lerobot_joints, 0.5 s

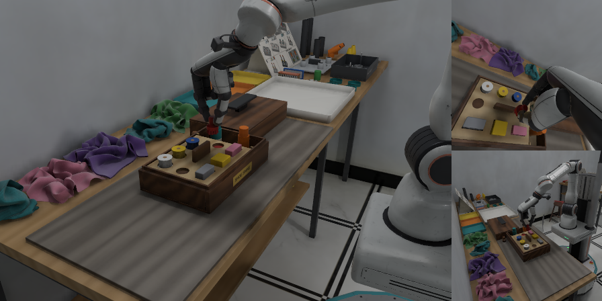R joints -16 -8 112 -43 57 35, 573 85 178, -1 1 -100, 94 -35 -1, 5, tips 21 48 176, 22 83 178, 10 64 92, -14 60 82, -31 59 74. Torso joints 355. Camera 150 904 536, 38 -81 -44, -90 -43 1
{"j1.pos": -16.0, "j2.pos": -8.0, "j3.pos": 111.8, "j4.pos": -43.1, "j5.pos": 57.1, "j6.pos": 35.0, "grip.pos": 3, "thumb_x.pos": 21.4, "thumb_y.pos": 47.5, "thumb_z.pos": 176.3, "index_x.pos": 22.3, "index_y.pos": 83.1, "index_z.pos": 178.1, "middle_x.pos": 9.5, "middle_y.pos": 63.7, "middle_z.pos": 91.6, "ring_x.pos": -14.0, "ring_y.pos": 60.2, "ring_z.pos": 81.6, "little_x.pos": -30.9, "little_y.pos": 58.7, "little_z.pos": 73.9, "t1.pos": 355.0}

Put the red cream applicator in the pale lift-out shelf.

{"j1.pos": -10.2, "j2.pos": -6.4, "j3.pos": 115.9, "j4.pos": -43.6, "j5.pos": 50.2, "j6.pos": 38.9, "grip.pos": 0, "thumb_x.pos": 21.5, "thumb_y.pos": 54.7, "thumb_z.pos": 174.7, "index_x.pos": 23.3, "index_y.pos": 76.3, "index_z.pos": 176.2, "middle_x.pos": 9.5, "middle_y.pos": 63.7, "middle_z.pos": 91.5, "ring_x.pos": -14.1, "ring_y.pos": 60.5, "ring_z.pos": 81.5, "little_x.pos": -30.4, "little_y.pos": 58.7, "little_z.pos": 73.8, "t1.pos": 355.0}
